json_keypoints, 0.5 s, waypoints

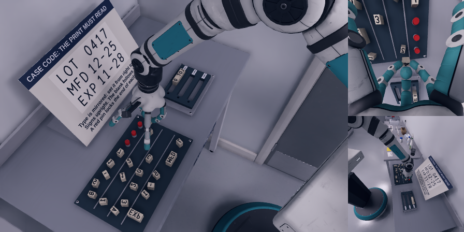R 621 182 78, -1 9 -100, 76 -65 -7, 88, tips 0 -119 127, 112 -36 129, 11 13 147, 13 -17 94, -15 -5 146. Base. Camera 194 454 849, 41 -37 -83, -66 -75 0
{"arm": {"points": [622.9, 170.8, 197.8, 580.4, 216.8, 82.0, 662.6, 146.8, 74.6], "thumb": [0.0, -118.6, 126.9], "index": [111.8, -36.4, 129.3], "middle": [10.8, 13.0, 146.9], "ring": [12.6, -16.7, 93.7], "little": [-15.4, -4.8, 146.4]}, "base": [0.0, 0.0, 0.000]}

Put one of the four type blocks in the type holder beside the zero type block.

{"arm": {"points": [691.2, 30.9, 194.1, 650.7, 67.5, 77.4, 728.1, 15.3, 71.7], "thumb": [0.0, -118.7, 126.8], "index": [111.6, -36.7, 129.5], "middle": [5.2, 8.0, 143.2], "ring": [12.6, -16.8, 94.2], "little": [-8.8, -0.5, 142.8]}, "base": [-0.2, -0.1, 0.000]}
